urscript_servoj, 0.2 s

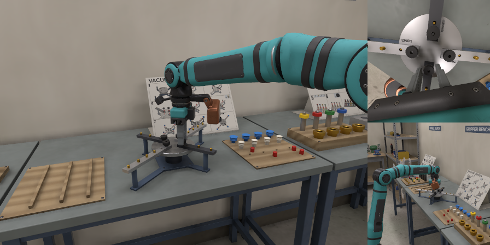R joints -16 10 89 0 81 142, 732 196 92, 0 0 -100, 82 -58 0, 33. Camera -25 487 412, 89 -35 -30, -37 -93 -2
servoj([-0.2858, 0.1741, 1.5566, -0.0033, 1.4065, 2.4712])
rq_move(178)

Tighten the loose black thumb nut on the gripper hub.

servoj([-0.2855, 0.1740, 1.5556, -0.0029, 1.4071, 1.8367])
rq_move(179)
